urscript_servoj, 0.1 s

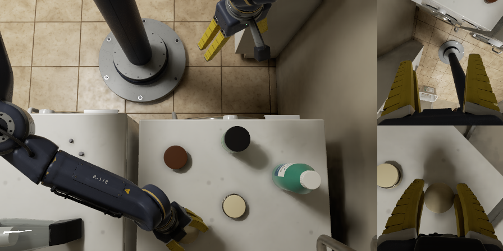R joints 82 17 -106 53 -119 43 -154, 889 -135 52, 60 15 -79, 24 -97 0, 70. L joints 105 42 -93 118 -113 111 -140, 495 182 286, 0 0 -100, 0 -100 0, 110. Camera 702 -39 934, -11 6 -99, 47 88 0
servoj([1.4273, 0.2946, -1.8563, 0.9256, -2.0767, 0.7443, -2.6922]) # right
rq_move(93) # right
servoj([1.8262, 0.7271, -1.6234, 2.0580, -1.9729, 1.9318, -2.4379]) # left
rq_move(0) # left

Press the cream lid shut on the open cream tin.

servoj([1.4275, 0.2307, -1.8597, 0.8787, -2.0828, 0.7595, -2.6754]) # right
rq_move(113) # right
